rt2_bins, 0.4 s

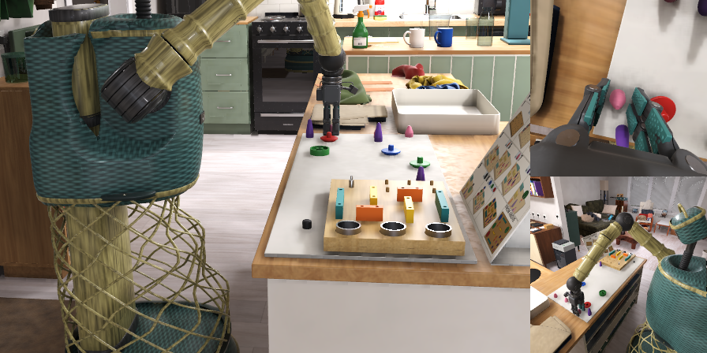R 567 313 33, 0 0 -100, -3 -100 0, 40. Base. Camera 577 -1916 562, -10 95 -30, 100 10 -2

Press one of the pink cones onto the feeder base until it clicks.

0 128 128 128 128 128 128 255 128 128 128
